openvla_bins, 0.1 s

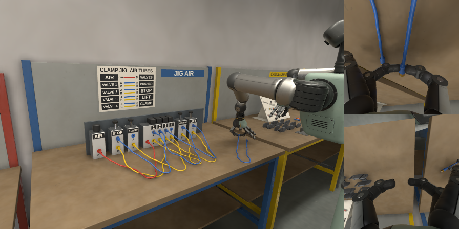R 795 18 1455, -8 94 32, -84 10 -53, 24, tips 0 -22 129, 23 102 129, 0 20 131, -23 102 129. L 485 158 1437, 12 88 46, -94 -4 33, 6, tips 0 15 127, 23 -103 129, 0 -9 130, -23 -104 128. Base. Camera 527, 4 -97 -25

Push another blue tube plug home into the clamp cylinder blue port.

121 130 128 130 136 131 49 128 128 128 128 128 128 128 128 128 128 128 128 117 117 118 128 123 125 0 128 128 128 128 128 128 128 128 128 128 128 128 128 128 128
